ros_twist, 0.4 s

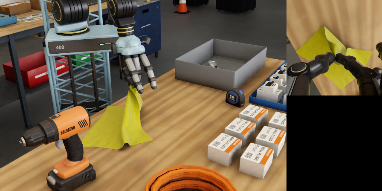R 526 228 138, 13 7 -99, 89 44 15, 0, tips 0 -11 175, 30 95 177, 0 11 178, -30 101 174. Camera 1695 116 641, -89 12 -43, 14 99 -3

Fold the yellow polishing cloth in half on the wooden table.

twist: {linear: {x: -0.027, y: -0.043, z: -0.028}, angular: {x: 0.00, y: 0.00, z: 0.07}}
gripper: {position: 0.000}
thumb: {thumb_x: 0.000, thumb_y: 0.000, thumb_z: 0.000}
index: {index_x: 0.000, index_y: 0.000, index_z: 0.000}
middle: {middle_x: 0.000, middle_y: 0.000, middle_z: 0.000}
ring: {ring_x: 0.000, ring_y: 0.000, ring_z: 0.000}
